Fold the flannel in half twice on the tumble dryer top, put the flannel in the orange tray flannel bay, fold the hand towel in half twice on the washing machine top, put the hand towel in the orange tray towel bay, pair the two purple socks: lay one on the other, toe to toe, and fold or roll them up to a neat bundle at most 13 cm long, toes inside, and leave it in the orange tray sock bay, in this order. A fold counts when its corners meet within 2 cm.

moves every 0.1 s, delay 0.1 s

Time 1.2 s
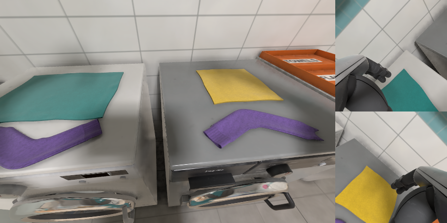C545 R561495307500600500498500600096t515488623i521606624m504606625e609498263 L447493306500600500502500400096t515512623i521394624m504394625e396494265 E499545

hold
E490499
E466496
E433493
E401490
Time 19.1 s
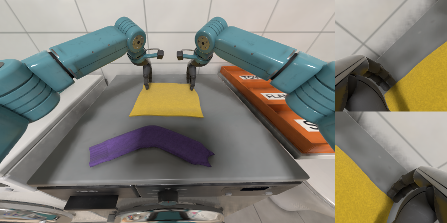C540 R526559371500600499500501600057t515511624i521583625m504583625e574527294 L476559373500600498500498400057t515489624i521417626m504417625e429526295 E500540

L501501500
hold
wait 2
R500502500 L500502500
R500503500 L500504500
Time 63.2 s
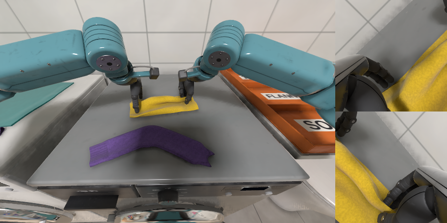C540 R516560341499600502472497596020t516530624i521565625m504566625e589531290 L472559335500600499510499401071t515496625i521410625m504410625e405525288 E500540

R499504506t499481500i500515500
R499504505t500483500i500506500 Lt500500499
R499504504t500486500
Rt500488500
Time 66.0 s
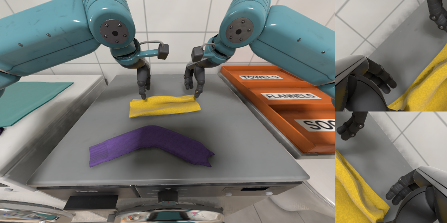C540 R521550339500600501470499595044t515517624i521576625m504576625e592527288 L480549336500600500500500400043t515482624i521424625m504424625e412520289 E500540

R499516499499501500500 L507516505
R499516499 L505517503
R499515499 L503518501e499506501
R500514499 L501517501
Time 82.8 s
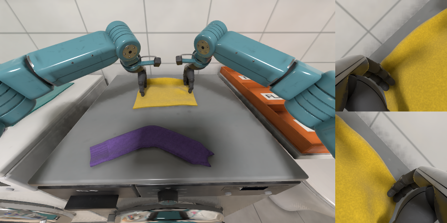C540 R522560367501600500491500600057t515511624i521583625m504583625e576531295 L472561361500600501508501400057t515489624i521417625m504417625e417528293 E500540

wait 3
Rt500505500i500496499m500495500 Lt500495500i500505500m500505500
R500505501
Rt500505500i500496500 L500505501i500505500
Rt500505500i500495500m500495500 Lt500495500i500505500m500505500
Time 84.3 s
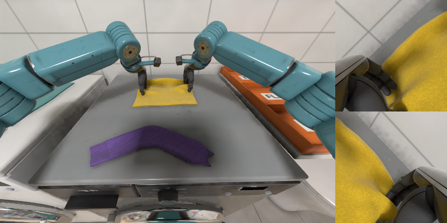C540 R522560367500600501491499600036t515521624i521573625m504570625e576531295 L472561362500600501508501400037t515481624i521428625m504430625e417528293 E500540

R500506500t500504500i500495500m500496500 L500506500t500496500i500505500m500504500
Rt500504500m500496500 Lt500495500i500505500m500504500
Rt500505500i500495500m500496500 L500505500i500505500m500504501
Rt500505500i500495500m500496500 Lt501495500i500505500m500504501
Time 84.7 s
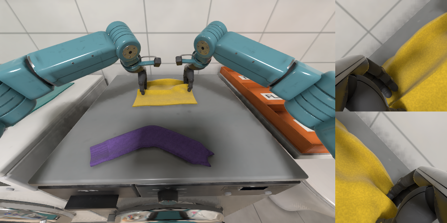C540 R522560367500600501491499600028t515524624i521569625m504566625e576531295 L472561362500600501508501400029t515477624i521433626m504435625e417528293 E500540

Rt500505500i500495500m500496500 Lt501495500i500506500m500504500
Rt500505500i500495500m500496500 Lt500495500i500506500m500505500
Rt500505500i500495500m500496500 Lt500495500i500506500m500505500
Rt500506500i500495500m500496500 Lt500495500i500506500m500505500
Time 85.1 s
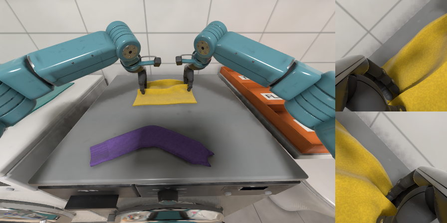C540 R522560367500600501491499600020t515528625i521565626m504562625e576531295 L472560362500600501508501400019t515473624i521439626m504440625e417528293 E500540

R501506501t500506500i500494500m500496501 Lt500495500i500507500m500505500
Rt500507499i500494499m500495500 Lt500494500i500507500m500506500
Rt500503499i500493500m500494500 Lt500493500i500508499m500506500
Ri500498499m500493499 Lt500497499i500503498m500506499
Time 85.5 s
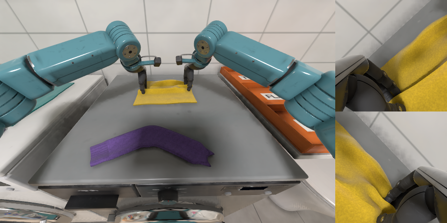C540 R522560367500600501491499600014t515531625i521561626m504559626e576531295 L472560362500600501508501400012t515471625i521443627m504445626e417528293 E500540

Ri500498499m500494499 Lm500507499
Rm500493499 Lt500492498i500505498m500503498
Rt500510497i500492498m500497498 Lt501481495i499511497m500506497
Rt502522493i499484495m500494496 Lt502470490i498518494m501509495
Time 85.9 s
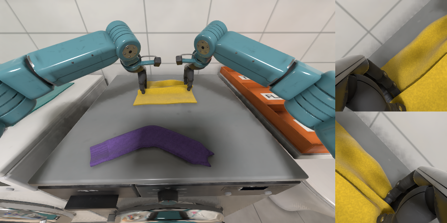C540 R522560368500600501491499600012t515530625i521560626m504554626e576531295 L472560362500600501508501400009t516471625i521447625m504447626e417528293 E500540

Rt503532487i499478491m501490494 Lt503462483i497522489m501512493
Rt504535485i499478490m501489494
Lt502465484m500510495
R501505501i495485493m500489495 L499506501i497520489
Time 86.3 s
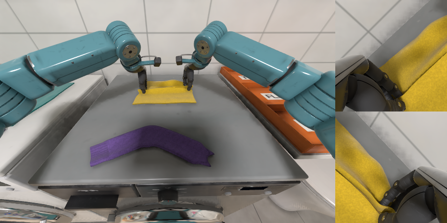C540 R522560367500600500491500600002t512535624i522552623m505554625e576531295 L472560361500600500508500400000t517466624i522450625m504450624e417528293 E500540

Ri499483492 Li497521489
Rt508532485 Lt503465484i497523489m503509495
Rt506533485m500487494
hold
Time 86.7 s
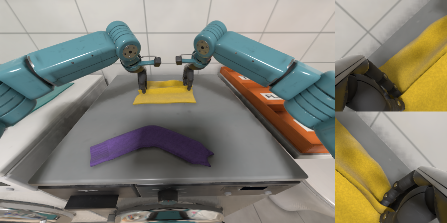C540 R522560367500600500491500600002t512535624i523551624m505554625e576531295 L472560361500600501508500400000t517466625i521450625m503452624e417528293 E500540

Ri496483492 Lt503464483i497523488m502510495
Rm501487494 Lt503463483
hold
R502505501t507534485i497482491 L499505501
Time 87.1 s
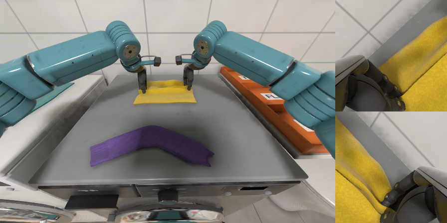C540 R522560367500600500491500600002t512535624i522551624m504554625e576531295 L472560362500600501508501400000t517466625i522451625m502453625e417528293 E500540

R502500501m500486494 L499500501i496523488
R501493501t507534484 L499493501t503462482m503510494
R501482501t507535484m501486493 L500481501
R500471501i497481490m504487493 L500470501499499500500i496524487
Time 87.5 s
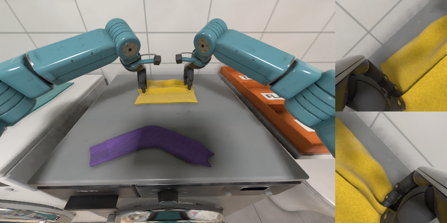C540 R522558367501600499491501600002t511535624i522551624m501552626e575529294 L472558361500600500508500400000t518465625i522450626m503454624e418526293 E500540

R500468500500501500500 L500467501
R501469500i497480490 L501469502500501501500
R501469501500502500500 L501469503500502501500
R501468500500503500500t508536483m503486493 L500467504500502500500
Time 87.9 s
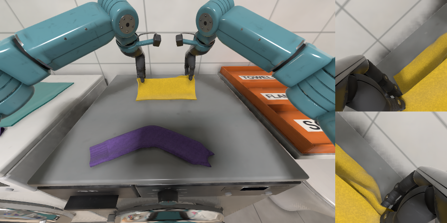C540 R522545367500600499493501600002t511535624i522550624m502553626e570522294 L472544362499600499507499400000t518465625i522450626m503454624e423519292 E500540

R501468499500502500500 L500468505500502500500
R502469498500502500500 L501470505500502500500
R502476498500502500500 L501476505500502500500
R501483499 L499483504
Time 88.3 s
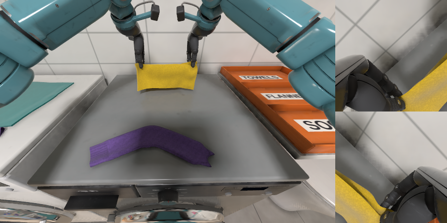C540 R523531367500600499496501600002t511534624i522550625m502552626e565514292 L473531364500600499504499400000t518465625i522450626m503454624e430513291 E500540

R501492500t508537483 L499492502
hold
hold
hold
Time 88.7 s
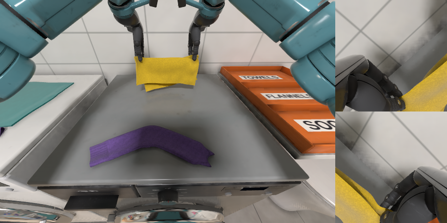C540 R523528366500600499497501600001t511535625i522550625m502552626e564513292 L473528365500600499504499400000t518465625i522450626m503454624e431511291 E500540

Ri497480490
hold
hold
Rm503485493
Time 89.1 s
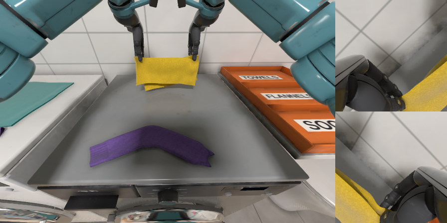C540 R523528366500600500497500600001t511534625i522550625m502552626e564513292 L473528365500600499504499400000t518465625i522450626m503454624e431511291 E500540

hold
R500500500
Rt508538483m502485492
Ri497480490
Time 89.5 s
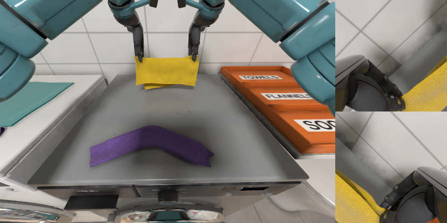C540 R523528366500600500497500600001t512534625i522549625m503552627e564513292 L473528365500600499504499400000t518465625i522450626m503454624e431512291 E500540

hold
Rt507538482
Ri497480489
hold
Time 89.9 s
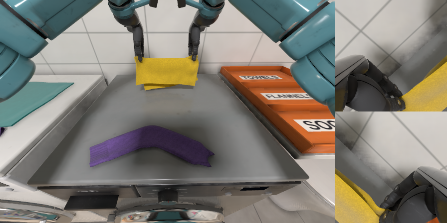C540 R523528366500600500497500600001t512534625i521549625m505552627e564513292 L473528365500600499504499400000t518465625i522450626m503454624e431512291 E500540

hold
hold
hold
hold
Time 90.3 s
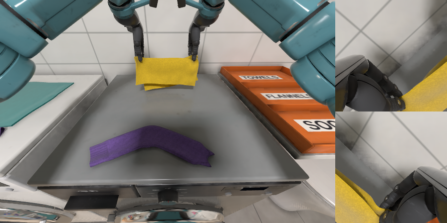C540 R523528366500600500497500600001t512534625i522549625m505552627e564513292 L473528365500600499504499400000t518465625i522450626m503454624e431512291 E500540

hold
hold
hold
hold
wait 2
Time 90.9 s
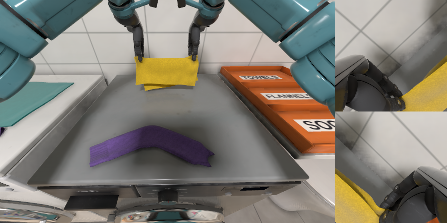C540 R523528366500600500497500600001t512534625i522549625m505552627e564513292 L473528365500600499504499400000t518465625i522450626m503454624e431512291 E500540

hold
R500500497501500500500 L499499497501500500500
R500500492502500500500 L499499493502500500500e487498497
R501500487503500500500e520500498 L499500487503500500500
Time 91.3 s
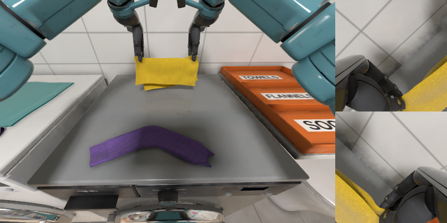C540 R523528365500600501497499600001t512534625i522549625m505552627e566514292 L473527363500600500504500400000t518465625i522450626m503454624e429511290 E500540

R501501483503500500500 L499500482504500500500
R500500478504500500500 L499500477505501500500
R499501475505500500500 L499501475505501500500
R500501474506500500500 L499502474505500500500
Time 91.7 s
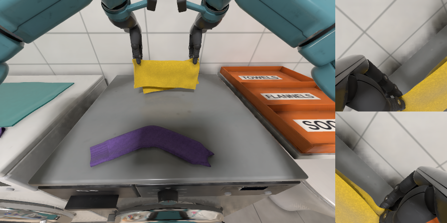C540 R522528357500600508497492600001t512534625i522549625m505552627e576515290 L472528355499600508503508400000t518465625i522450626m503454624e418512289 E500540

R500501473505500501500 L499501474505500500500
R500501473505500501500 L499500474505500500500
R500501474505500500500 L499500474505500500500
R500501474505500500500 L499500474505500500500
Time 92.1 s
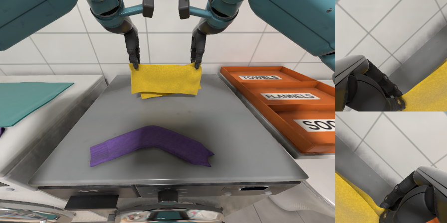C540 R522529346500599517497483599001t512534625i522549625m505553627e585517288 L472528344499599516503516401000t518465625i522450626m503454624e410513286 E500540

R500501474505500500500e514499494 L499500475505500500500
R500501476505500500500 L499500477505500501500
R500501479504500500500 L500500480504500501500e491496494
R500500484503500500500 L500500486503500500500
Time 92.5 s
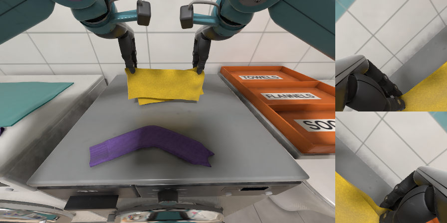C540 R522529336499597524498476597001t512535625i522550625m505553627e589516286 L472528335499597524503524403000t518464625i522450626m503454624e406513284 E500540

R499500489 L501500490502500500500
R500501495 L500500495
hold
hold
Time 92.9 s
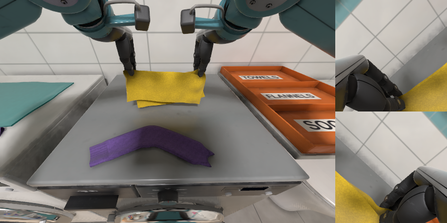C540 R522529333499597526498474597001t512535625i522550625m505553628e590516286 L472528332499597526503526403000t518464625i522450626m503454624e405512283 E500540

R500500500
hold
hold
hold
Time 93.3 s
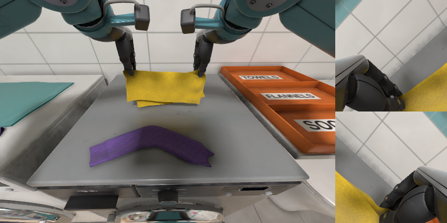C540 R522529333500597525498475597001t512535625i522550625m505553628e590516286 L472528332499597526503526403000t518464625i522450626m503454624e405512283 E500540

hold
hold
hold
R500500502 L500499502500501500500
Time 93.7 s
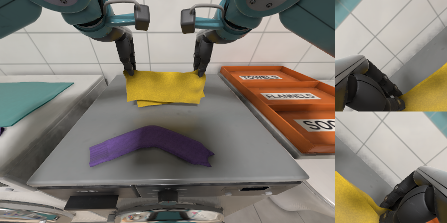C540 R522529333500597525498475597001t512535625i522550625m505553628e590516286 L472528332499597526503526403000t518464625i522450626m503454624e405512283 E500540

R500500505499501500500 L500498505
R500500507497502500500 L500497510500501500500
R500499509496502500500 L500497513500502500500
R500499510495503500500 L501497516500503500500
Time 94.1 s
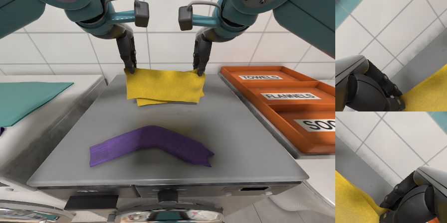C540 R522529336500598522500478598001t512534625i522549625m505553627e588516287 L472527336499597526501526403000t518464625i522450626m503454624e406512284 E500540

R500499511495504500500 L501497518
R500500511495504500500 L500498519500502500500
R500500511494504500500 L500499518500503500500
R499502510494503500500 L500499518501503499500
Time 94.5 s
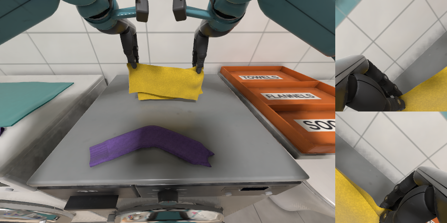C540 R522529340501599513506487599001t512534625i522549625m505553627e583515288 L473526343500597525497525403000t518464625i522450626m503454624e407514285 E500540

R498503509495503500500 L501499518501503499500
R498505508495504501500 L501500519502504500500
R499506508494504501500 L501501520502504500500
R499507507494503501500 L501502519502504499500
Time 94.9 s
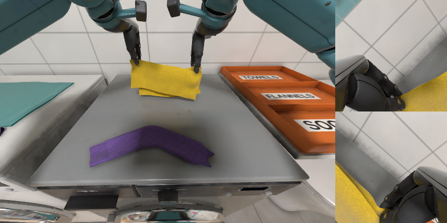C540 R521531343500600505511495599001t512534625i522549625m505553627e579515290 L473526352502596527492527404000t518464625i522450626m503454624e409516287 E500540

R500508507494502500500 L501503518503504499500e501503502
R501509506494501500500e496500501 L501505513503503500500
R501510506494499501500 L500508506503502500500
R502509506495497501500 L499511498502499500500
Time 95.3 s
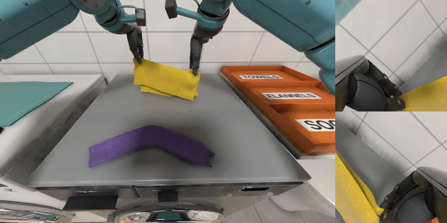C540 R521534345500600496512504599001t512534625i522549625m505552627e577515290 L474527357504595530487530406000t518464625i522450626m503455624e409517287 E500540

R502510506496496501500 L499514492500497500500
R502510508498495500500 L500515489498496500500
R502509509499494500500 L500513487497495500500
R501508509500494500500 L499510487497495500500
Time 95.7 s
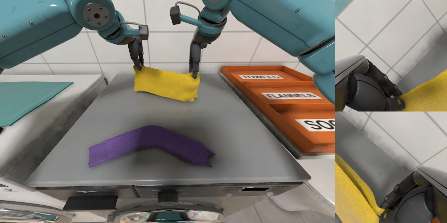C540 R522538349500600492505508600001t512534625i522549625m505552627e577517291 L473533353502596529493529405000t518464625i522450626m503455624e407519287 E500540

R500507509500494500500 L499508488498496500500
R500505508500496500500 L499506491498497500500
R500503506500497500500 L500505494498498500500
hold
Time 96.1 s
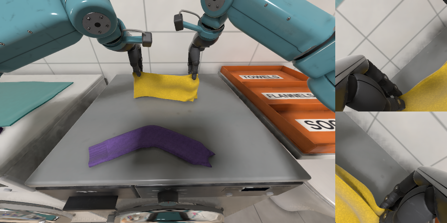C540 R522540352500600491499509600001t512534625i522549625m505552627e576519292 L473536349501597526497526404000t518464625i522450626m503455624e407519287 E500540

L500501499
hold
hold
hold
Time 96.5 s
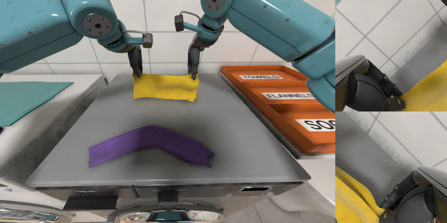C540 R522540352500600492498508600001t512534625i522549625m505552627e576519292 L473536348501597526497526403000t518464625i522450626m503455624e407519287 E500540

hold
hold
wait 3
R500501499501500500500 L500500500499500500500
R500503497502500500500 L500501501497499500500
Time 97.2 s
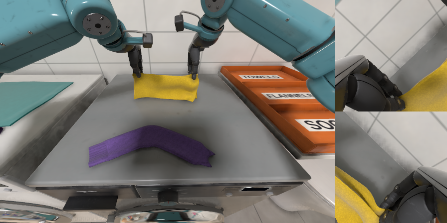C540 R522540352500600492498508600001t512534625i522549625m505552627e577519292 L473536348501597526497526403000t518464625i522450626m503455624e407519287 E500540

R500504496502500500500 L501502502496499500500
R500505495502500500500 L501504502496500500500
R500506494503500500500 L500506501495500500500
R500507495503500500500 L500507501495499500500
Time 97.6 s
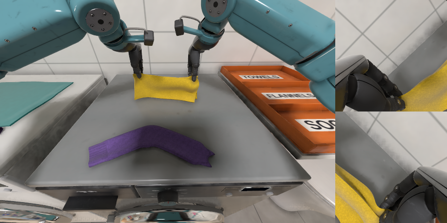C540 R522542350500600496498504600001t512534625i522549625m505552627e580521291 L473538349501598520498520402000t518464625i522450626m503455624e408519287 E500540

R500506496503500501500 L500507501495499500500
R500506497 L499508501495499501500
R500507497501500500500 L499509502495499500500e503499501
R501509498 L500510502495500500500
